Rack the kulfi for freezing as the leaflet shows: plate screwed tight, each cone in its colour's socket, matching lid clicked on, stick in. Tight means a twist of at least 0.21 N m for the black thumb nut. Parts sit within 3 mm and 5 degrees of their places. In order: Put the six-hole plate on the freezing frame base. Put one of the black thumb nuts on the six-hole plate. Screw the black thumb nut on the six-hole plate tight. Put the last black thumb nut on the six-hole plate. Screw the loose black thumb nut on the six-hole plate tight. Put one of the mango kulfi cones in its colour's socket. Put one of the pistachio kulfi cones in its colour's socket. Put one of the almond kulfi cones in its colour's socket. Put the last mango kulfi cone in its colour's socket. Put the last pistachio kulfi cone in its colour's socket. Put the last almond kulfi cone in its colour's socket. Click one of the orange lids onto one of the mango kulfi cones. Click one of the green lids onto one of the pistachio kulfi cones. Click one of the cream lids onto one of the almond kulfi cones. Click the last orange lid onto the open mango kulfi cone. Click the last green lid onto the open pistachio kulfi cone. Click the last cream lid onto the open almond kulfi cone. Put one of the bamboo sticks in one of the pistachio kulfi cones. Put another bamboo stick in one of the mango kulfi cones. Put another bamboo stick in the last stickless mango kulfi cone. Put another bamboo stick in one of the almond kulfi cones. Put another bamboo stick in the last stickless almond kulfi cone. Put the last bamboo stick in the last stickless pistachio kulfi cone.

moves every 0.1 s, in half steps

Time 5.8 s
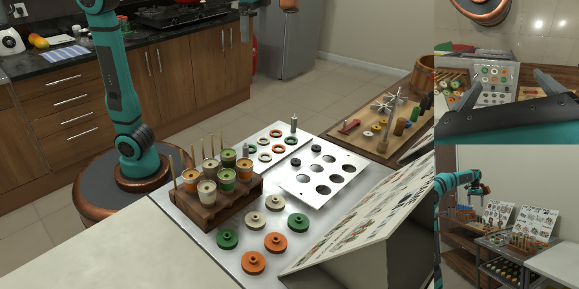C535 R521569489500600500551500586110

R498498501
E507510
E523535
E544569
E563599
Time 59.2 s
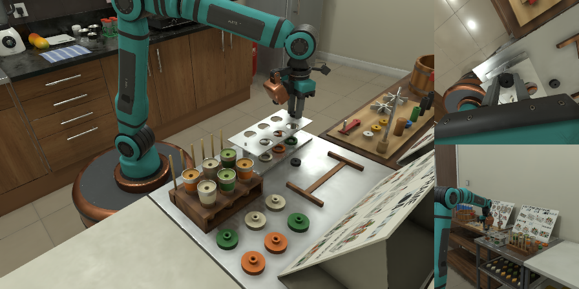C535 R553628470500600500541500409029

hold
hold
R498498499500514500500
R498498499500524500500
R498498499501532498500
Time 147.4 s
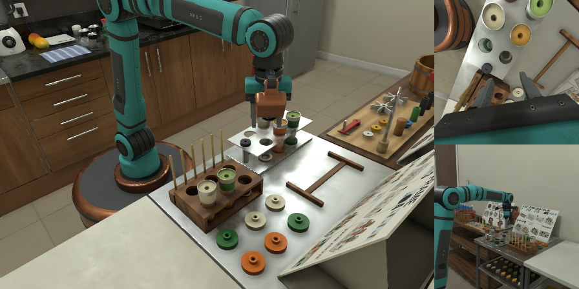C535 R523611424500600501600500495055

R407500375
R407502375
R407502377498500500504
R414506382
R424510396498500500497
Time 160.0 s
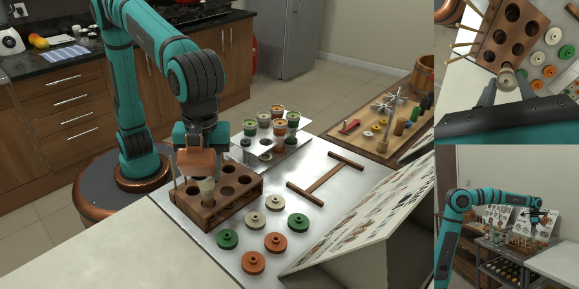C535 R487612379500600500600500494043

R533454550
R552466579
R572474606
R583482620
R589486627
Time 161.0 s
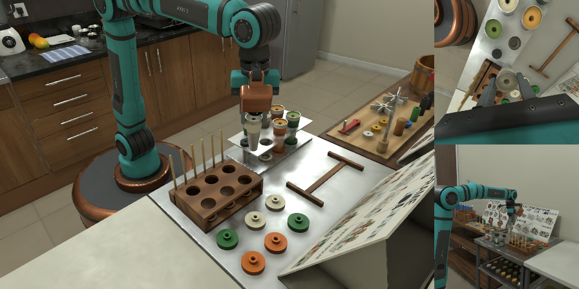C535 R518604423499600499600501494043

R557504583
R537508556
R518506529
hold
hold
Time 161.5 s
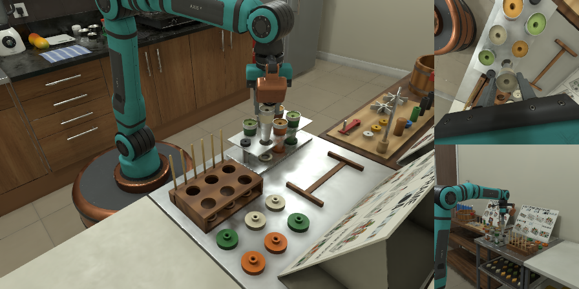C535 R526606435500600500600500494043

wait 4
R498498500
hold
hold
R498510502
R500524502
R500548502
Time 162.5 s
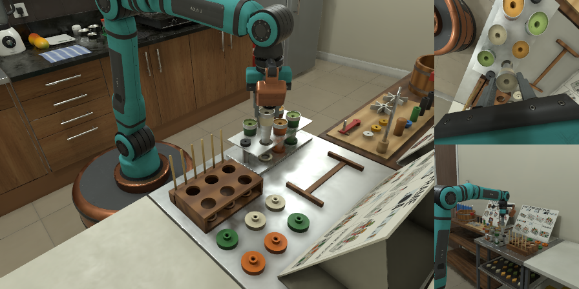C535 R526609435500600500600500494043

R500564502
R498566502
R498558502
R498542502
R498530500
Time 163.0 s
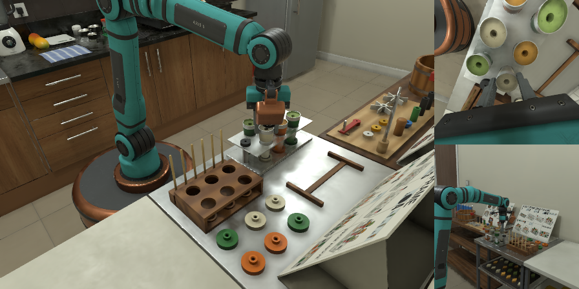C535 R526621435500600500600500494043

R498516500
hold
hold
R500500502500500500514
R500500502500500500511
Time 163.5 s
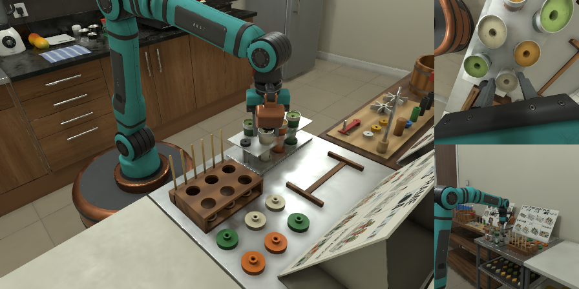C535 R526623435500600500600500494056

hold
hold
R498494502
R498484500
R498472500
R498462492500502500503
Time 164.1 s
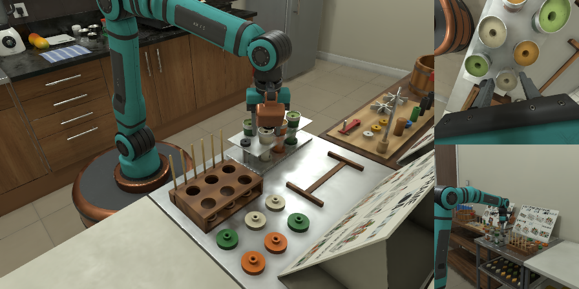C535 R526621435500600500600500494054

R497462480500502500495
R495474448500504500500
R495490416500504500489
R494508382500506500500
R494518364500506500497
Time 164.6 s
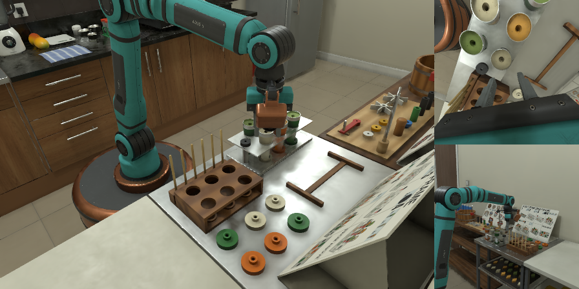C535 R525617422500600500600500492046

R494524352500506500500
R492528350498506500496
R493528348498506500500
R492528350498506500497
R492530350498506500500
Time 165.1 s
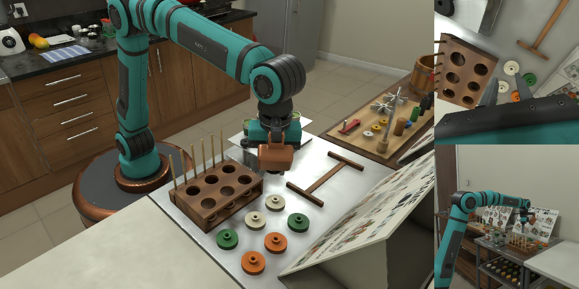C535 R524623389500600501599500487036

R493534354498506500497
R494540366498506500500
R495546385498506500500
R496544422498506498500
R499538456
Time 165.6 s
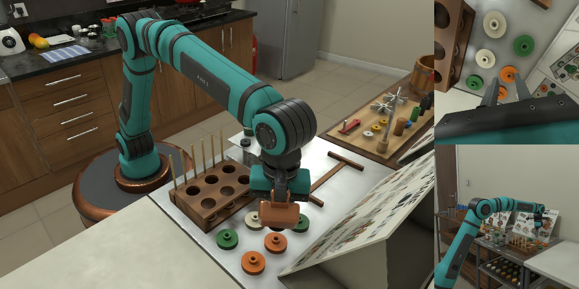C535 R523633361500600501598501483033

R499522482
hold
hold
R498496502
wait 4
R501496504
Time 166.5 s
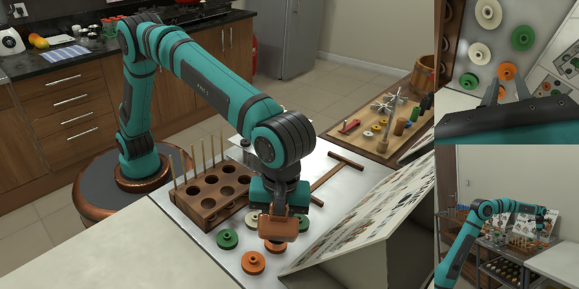C535 R523636359500600500598500482033

hold
hold
hold
R500504502
R500512502
R501524504
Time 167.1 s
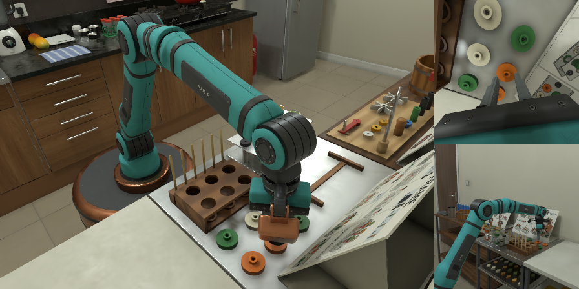C535 R523637359500600500598500482033

R499530504
R499530504
R498524502
R498514502
R498504502500502500467
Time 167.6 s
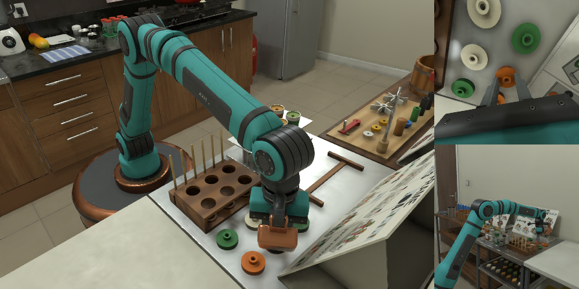C535 R523643359500600500598500482032

hold
hold
hold
R500494502
R500484502
R501470504
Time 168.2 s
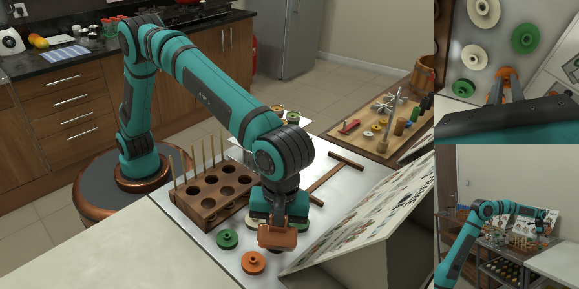C535 R523642359500600500598500481017

R500442510
R502416520
R505398548
R511396577
R514414607
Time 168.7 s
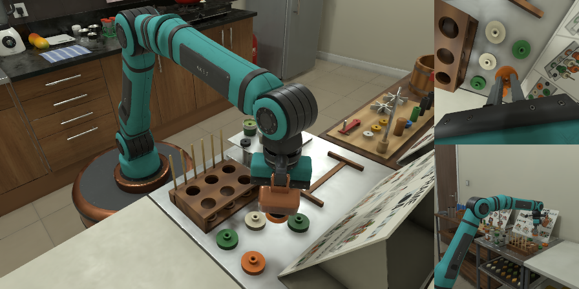C535 R525624368500600500598500481017

R516436627
R518456637
R519468643
R520472645
R518474645
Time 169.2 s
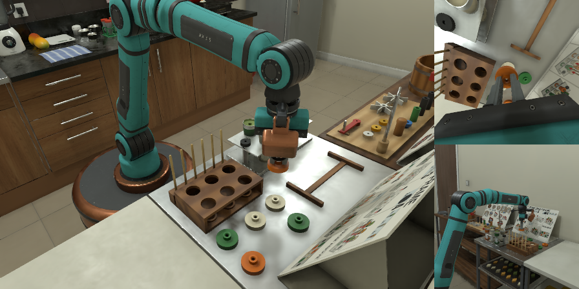C535 R529616398500600499598500481017

R518474645
R518474645
R520474647
R520474647
R520474645
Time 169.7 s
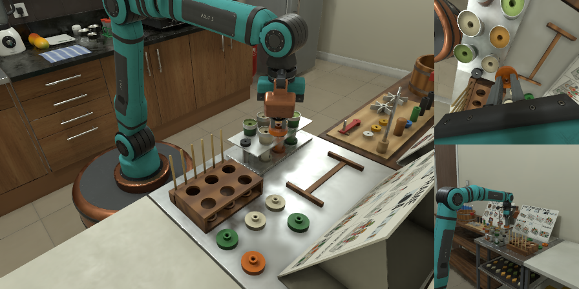C535 R533611429500600499598500481017

R518476645
R518478645
R519482643
R517492631
R516502613
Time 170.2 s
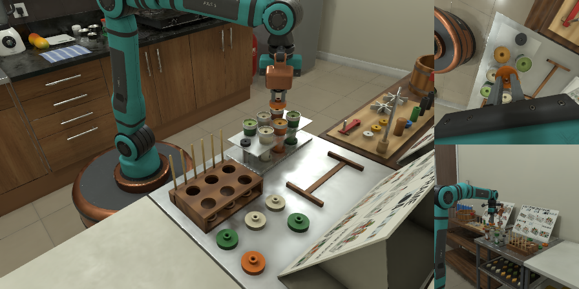C535 R537608459500600499598500481017

R509516580
R505520546
R502516520
hold
hold
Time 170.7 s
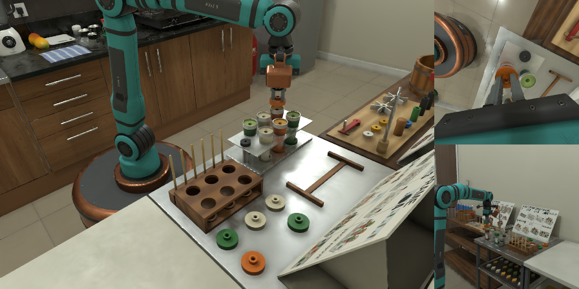C535 R538611467500600500598500481017

hold
hold
hold
R498498498
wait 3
R498508500
R498518500
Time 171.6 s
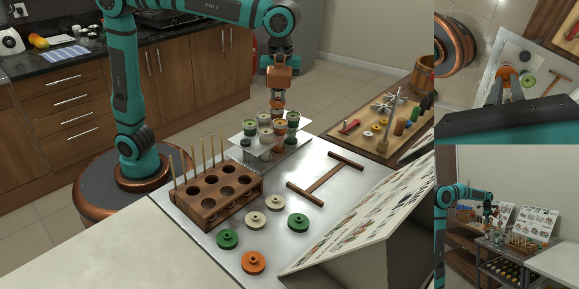C535 R538612467500600500598500481017

R498528500
R498530500
R496528501
R498522500
hold
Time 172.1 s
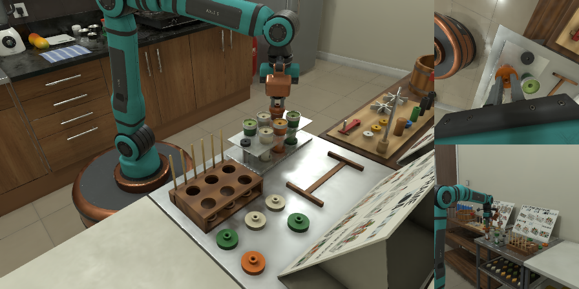C535 R538617467500600500598500481017

hold
R498502500
R498498500
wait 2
R496498501500500500514
R496498501500500500513
hold
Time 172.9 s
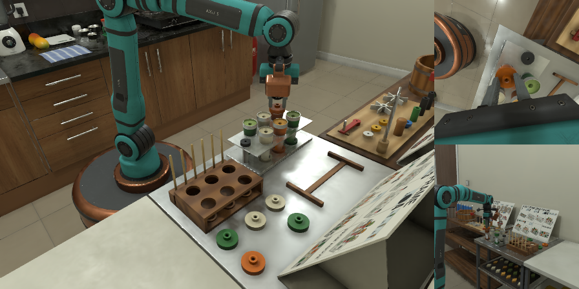C535 R538618467500600500598500481030

hold
R498494500
R500484500
R499470496
R498452480
R498442458
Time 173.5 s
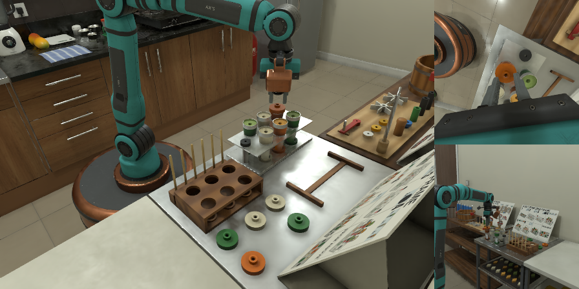C535 R538612465500600500598500481030

R499458419
R500482386
R498512364
R499532356
R497542354
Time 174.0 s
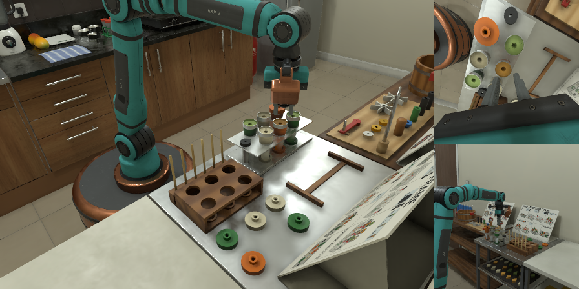C535 R539612439500600501598500481030

R498546352498500500504
R496546352
R498546352498500500497
R499546354
R499546354
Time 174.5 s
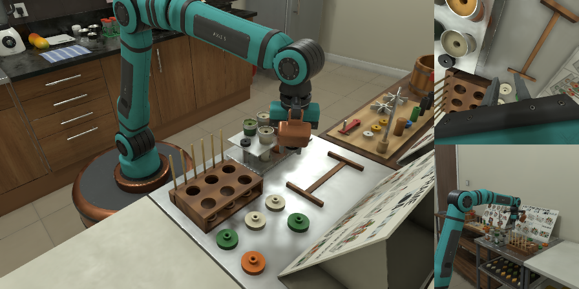C535 R538622407500600501598500481031

R499546354
R499548356
R499548366
R498546382498500500504
R498538415
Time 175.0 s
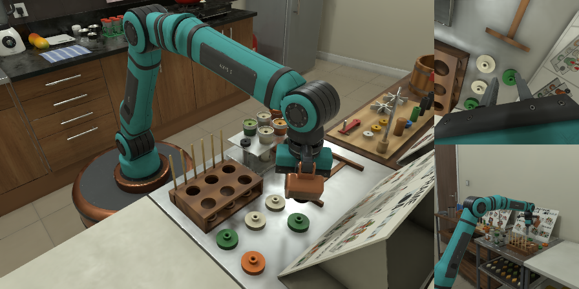C535 R538632378500600501598500481035

R500528447498500500497
R500514478
R500506492
hold
hold
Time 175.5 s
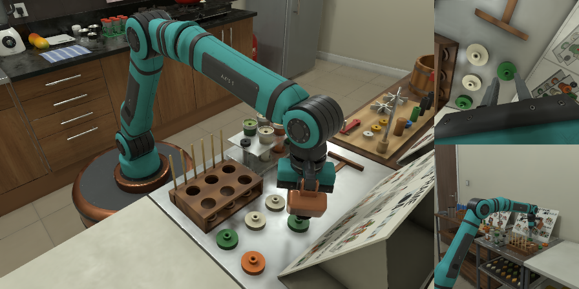C535 R538636373500600500598500481032

hold
hold
hold
R498496502
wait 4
R501496504
hold
hold
hold
R499504504
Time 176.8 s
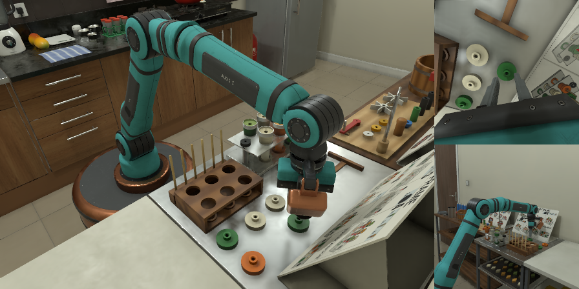C535 R538636373500600500598500481032

R499512504
R499524504
R501532504
R499532504
R498524502
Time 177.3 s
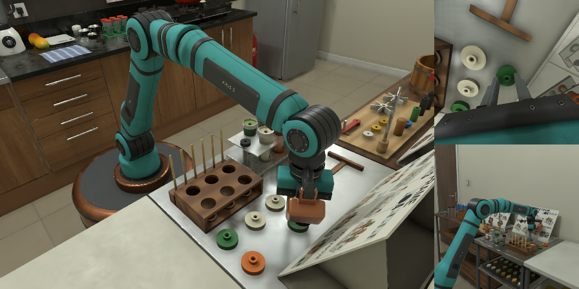C535 R538642373499600500598501481032

R498512502
hold
hold
hold
R500496502500500500468
hold
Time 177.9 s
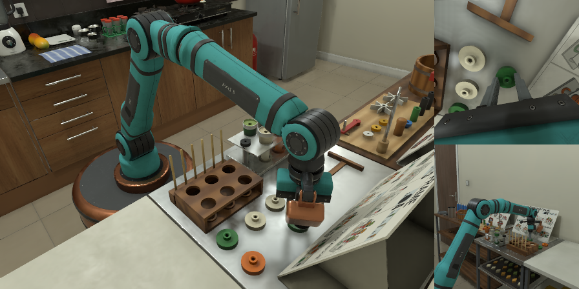C535 R538643373500600500598500481027

hold
R498498502
R498492502
R498482502
R500468512
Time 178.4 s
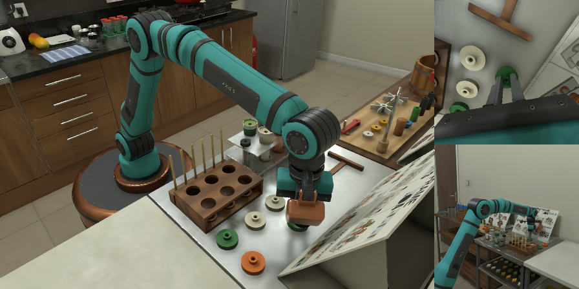C535 R538642373499600500598501481017

R504456530
R507448558
R511444588
R513442611
R514442626
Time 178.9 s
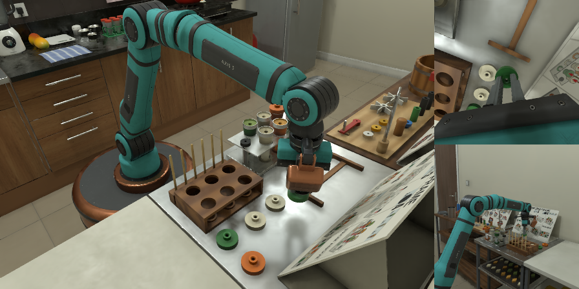C535 R540631389500600500598500481017

R515442632
R515444634
R515446633
R515446633
R515446633
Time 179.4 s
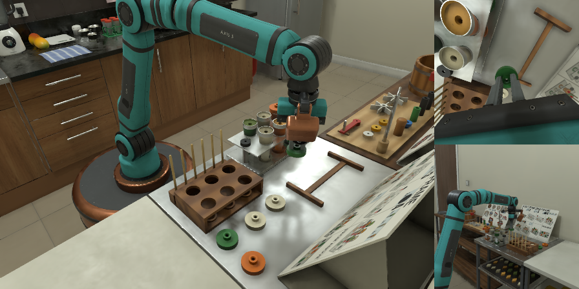C535 R544620417499600499598500481017

R515446633
R515448633
R515448633
R514458628
R514472613
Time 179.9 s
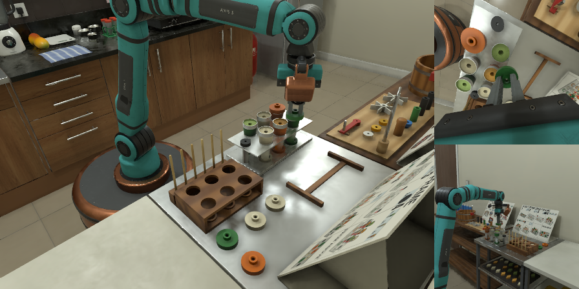C535 R547610446499600499598500481017

R509490588
R505508558
R502514530
hold
hold
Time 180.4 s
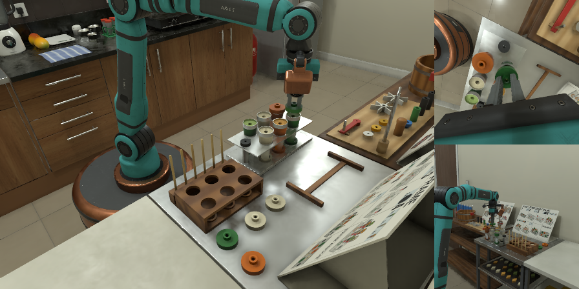C535 R549611456499600500598501481017

R498498500
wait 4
R498498498
hold
hold
hold
R498508500
R498518500
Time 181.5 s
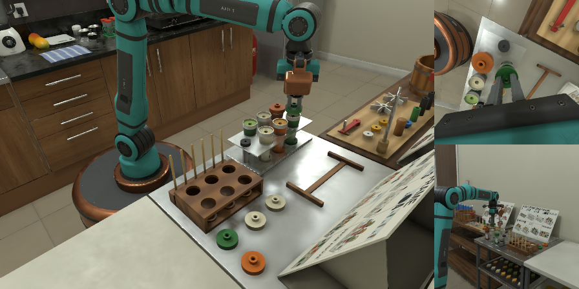C535 R549612455499600500598501481017

R498528500
R498530500
R498526502
R498520502
R498514500
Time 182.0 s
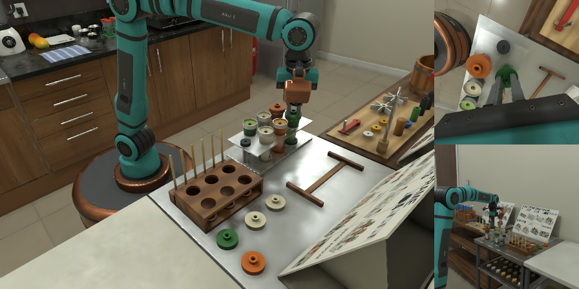C535 R549617455500600500598500481017

R498506500
R498502500
R498498500
hold
hold
R498498500500500500514
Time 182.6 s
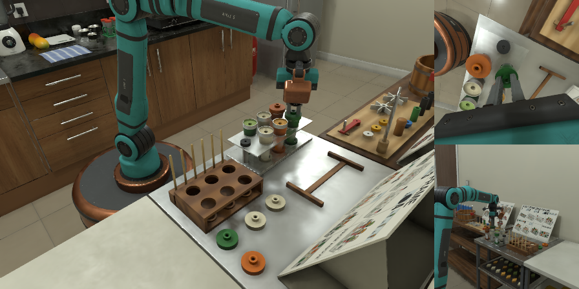C535 R549617455499600500598501481020

R498498500500500500513
hold
hold
R498494500
R498488500
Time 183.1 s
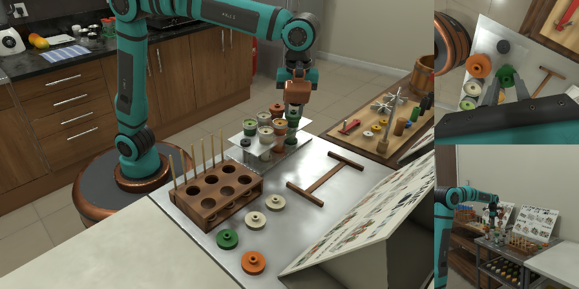C535 R549617455499600500598501481030

R495480497
R490476481
R484480460
R476490427
R467502402
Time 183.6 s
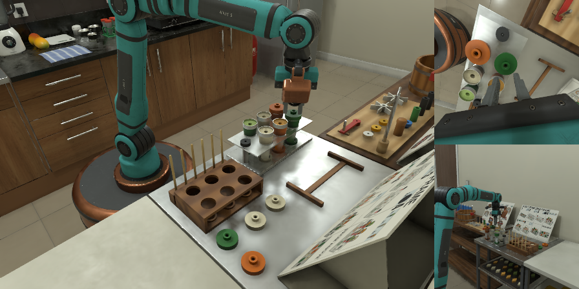C535 R546614447499600500598501481030

R459512382
R456518374500500500504
R457522370
R457522368
R457524368498500500497
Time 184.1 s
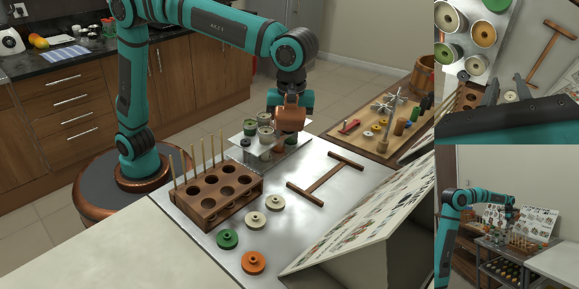C535 R537619419500600501598501481033

R455526370
R455532372
R459544380
R465556399
R474564426
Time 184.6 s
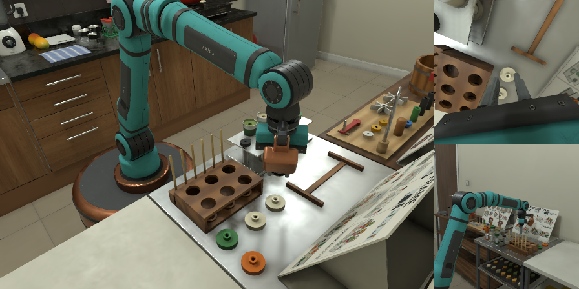C535 R528628393500600501598501481031

R484556456498500498500
R492542481
R497522494
hold
R500502502
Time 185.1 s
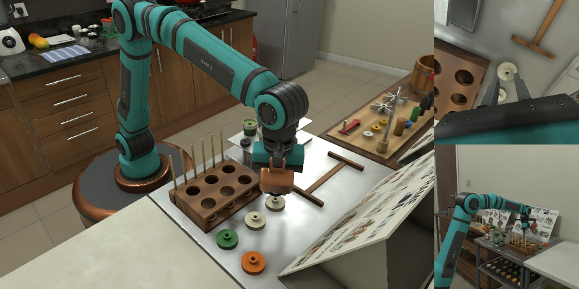C535 R527636389500600500598500481031

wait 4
R501496504
hold
hold
hold
R501504504
